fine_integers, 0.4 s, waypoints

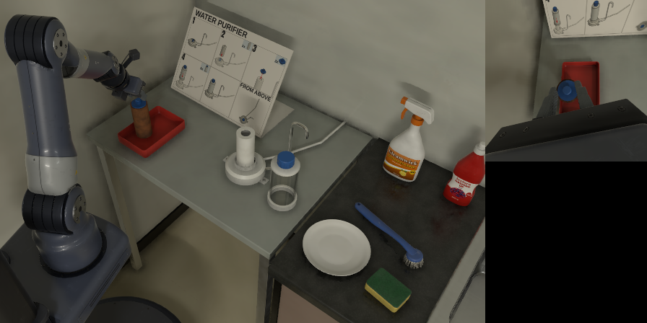R 560 107 168, 55 2 -83, 4 -100 0, 36. Camera -407 -650 1109, 64 27 -72, 39 -92 1
55992,10735,16835,-29946,-532,-9061,3556

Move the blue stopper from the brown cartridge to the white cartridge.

55914,10743,14962,-29938,-540,-9083,3019
